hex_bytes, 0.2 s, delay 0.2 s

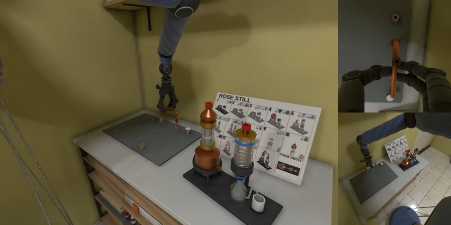R -32 415 1034, -2 100 6, 69 -3 72, 6, tips 0 -15 157, 15 13 159, -15 14 159. Base. Camera 535, -2 38 92, 100 5 0

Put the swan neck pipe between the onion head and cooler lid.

7CA7A1778800800800FFF8007DF82B800826816800810815800800800
